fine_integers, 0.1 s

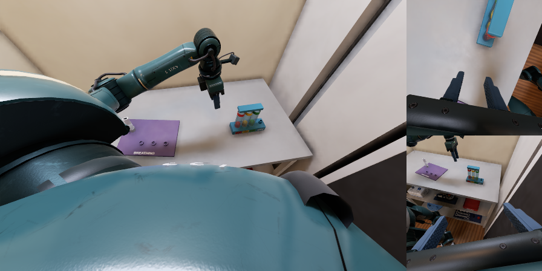R 254 -339 389, 48 66 -58, 87 -44 22, 110. L 479 223 183, 13 -12 -98, -71 -71 -1, 40. Base. Head 32 56. Camera 90 38 577, 48 30 -83, 52 -85 0
25437,-33947,38890,-20980,-14524,-12434,11000,47893,22316,18331,28316,-11751,2615,4018,0,0,0,5523,9702

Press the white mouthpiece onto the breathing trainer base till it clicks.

25430,-33942,38894,-20990,-14524,-12432,11000,44730,27060,17631,28430,-11509,2625,4018,-11,3,1,5500,9694
